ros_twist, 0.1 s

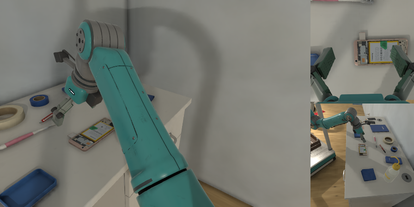R 957 264 96, 35 35 -87, 71 -71 0, 96. Camera 491 175 382, 84 -23 -49, -24 -97 6

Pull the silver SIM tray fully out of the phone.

finished: true
